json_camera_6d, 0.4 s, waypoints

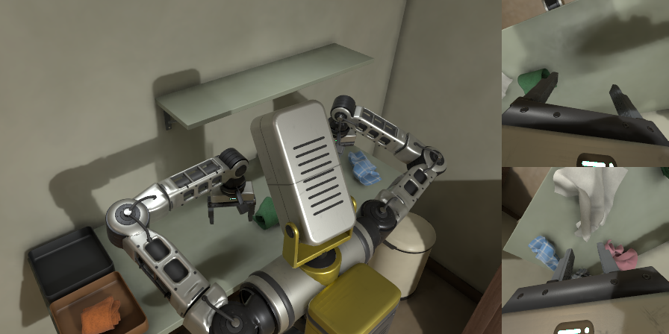R 251 -31 1304, -3 63 78, -99 7 -10, 44. L -55 142 1142, -5 72 69, -99 5 -13, 97. Base. Camera 917, 0 -80 -60
{"right": {"position": [0.251, -0.031, 1.304], "rotation": [0.121, 0.773, -0.622, -0.992, 0.075, -0.100], "gripper": 0.044}, "left": {"position": [-0.055, 0.142, 1.142], "rotation": [0.135, 0.688, -0.713, -0.989, 0.054, -0.135], "gripper": 0.097}, "base": [0.000, 0.000, 0.000]}

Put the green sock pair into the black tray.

{"right": {"position": [0.251, -0.031, 1.304], "rotation": [0.121, 0.773, -0.623, -0.992, 0.075, -0.100], "gripper": 0.044}, "left": {"position": [-0.002, 0.116, 1.186], "rotation": [-0.329, 0.624, -0.709, -0.943, -0.260, 0.209], "gripper": 0.100}, "base": [0.000, 0.000, 0.000]}
